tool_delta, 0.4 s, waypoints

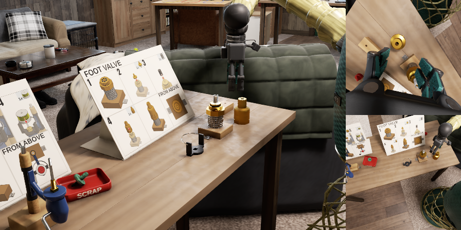R 202 426 1354, 0 100 0, -8 0 -100, 74. Base. Camera 1382, -1 37 93, 100 3 0

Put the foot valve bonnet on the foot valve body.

R530470539500501500500 B500500500
